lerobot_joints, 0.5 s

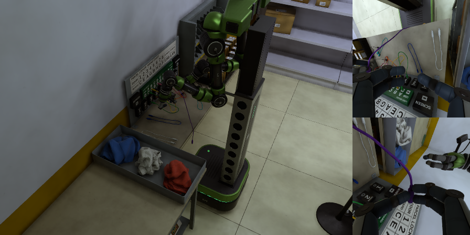R joints -60 -18 125 -13 -68 -20, 317 174 321, 39 88 -25, -30 38 87, 3, tips 0 -10 127, 12 11 131, -12 9 131. L joints 39 -16 142 -1 -108 -138, 300 323 314, 10 -46 -88, 24 87 -43, 22, tips 0 20 129, 12 -19 130, -12 -19 130. Torso joints 760. Base. Camera -438 1565 1490, 36 -65 -67, -87 -48 1
{"right_j1.pos": -60.3, "right_j2.pos": -18.1, "right_j3.pos": 125.3, "right_j4.pos": -13.4, "right_j5.pos": -68.3, "right_j6.pos": -19.8, "right_grip.pos": 2, "right_thumb_x.pos": 0.0, "right_thumb_y.pos": -10.4, "right_thumb_z.pos": 127.3, "right_index_x.pos": 11.5, "right_index_y.pos": 10.7, "right_index_z.pos": 130.5, "right_middle_x.pos": -11.5, "right_middle_y.pos": 9.0, "right_middle_z.pos": 131.2, "left_j1.pos": 38.7, "left_j2.pos": -16.4, "left_j3.pos": 142.3, "left_j4.pos": -0.7, "left_j5.pos": -107.8, "left_j6.pos": -137.7, "left_grip.pos": 17, "left_thumb_x.pos": 0.0, "left_thumb_y.pos": 20.1, "left_thumb_z.pos": 129.3, "left_index_x.pos": 11.5, "left_index_y.pos": -19.1, "left_index_z.pos": 130.4, "left_middle_x.pos": -11.5, "left_middle_y.pos": -18.6, "left_middle_z.pos": 130.3, "t1.pos": 759.7, "forward.pos": 0.0, "left.pos": 0.0, "turn_left.pos": 0.0}

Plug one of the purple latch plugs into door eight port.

{"right_j1.pos": -64.7, "right_j2.pos": -16.1, "right_j3.pos": 131.9, "right_j4.pos": -29.1, "right_j5.pos": -56.2, "right_j6.pos": -49.8, "right_grip.pos": 0, "right_thumb_x.pos": 0.0, "right_thumb_y.pos": -5.0, "right_thumb_z.pos": 124.6, "right_index_x.pos": 11.5, "right_index_y.pos": 4.6, "right_index_z.pos": 127.2, "right_middle_x.pos": -11.5, "right_middle_y.pos": 1.9, "right_middle_z.pos": 127.0, "left_j1.pos": 38.7, "left_j2.pos": -16.4, "left_j3.pos": 142.3, "left_j4.pos": -0.7, "left_j5.pos": -107.8, "left_j6.pos": -137.7, "left_grip.pos": 18, "left_thumb_x.pos": 0.0, "left_thumb_y.pos": 20.8, "left_thumb_z.pos": 128.7, "left_index_x.pos": 11.5, "left_index_y.pos": -19.5, "left_index_z.pos": 130.4, "left_middle_x.pos": -11.5, "left_middle_y.pos": -18.3, "left_middle_z.pos": 130.3, "t1.pos": 759.7, "forward.pos": 0.0, "left.pos": 0.0, "turn_left.pos": 0.0}
